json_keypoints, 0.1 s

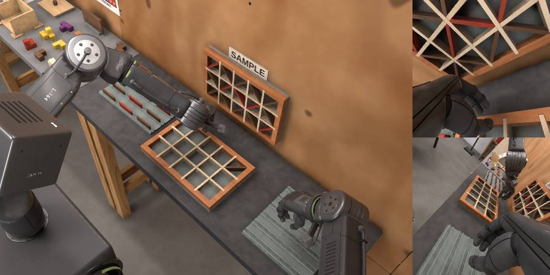R 499 -253 130, 0 0 -100, 17 99 0, 14, tips 13 26 104, 20 53 105, 5 53 105, -9 33 55, -17 33 50. L 613 135 59, 5 6 -100, -87 -50 -7, 15, tips 13 -26 104, 20 -53 105, 5 -53 105, -8 -34 55, -18 -33 50. Base. Camera 41 -435 995, 45 45 -78, 71 -70 0
{"right": {"points": [499.8, -253.9, 250.3, 496.6, -270.2, 130.3, 502.4, -236.7, 130.4], "thumb": [13.1, 26.2, 104.4], "index": [19.5, 52.6, 105.0], "middle": [5.3, 52.8, 104.8], "ring": [-8.5, 33.4, 55.2], "little": [-17.4, 32.8, 50.0]}, "left": {"points": [606.4, 128.2, 178.3, 597.6, 126.9, 57.3, 627.4, 144.0, 59.9], "thumb": [12.5, -25.8, 104.3], "index": [20.2, -52.8, 105.3], "middle": [5.5, -53.1, 105.1], "ring": [-8.5, -33.6, 55.2], "little": [-18.2, -32.9, 50.0]}, "base": [0.0, 0.0, 0.000]}

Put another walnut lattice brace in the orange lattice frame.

{"right": {"points": [500.0, -253.4, 250.5, 496.8, -270.0, 130.5, 502.6, -236.3, 130.5], "thumb": [13.1, 26.0, 104.5], "index": [19.1, 52.4, 105.0], "ring": [-8.6, 33.5, 54.8], "little": [-17.7, 32.8, 50.3]}, "left": {"points": [621.9, 202.0, 177.2, 610.6, 200.3, 56.5, 642.8, 213.6, 58.4], "thumb": [12.4, -25.2, 104.6], "index": [20.2, -53.0, 105.3], "middle": [5.5, -53.3, 105.2], "ring": [-8.5, -33.6, 54.9], "little": [-18.0, -33.0, 49.6]}, "base": [0.0, 0.0, 0.001]}
